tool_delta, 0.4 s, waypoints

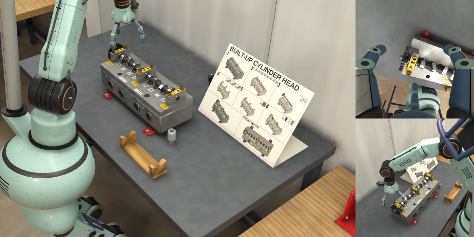R -211 952 1722, 0 100 1, 47 1 -88, 130, tips 0 -73 147, 64 36 147, -64 36 147. Base. Camera 1988, 1 62 78, 100 -1 0

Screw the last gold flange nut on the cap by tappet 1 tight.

R500500500500500469474t500510499i485492500m514492499
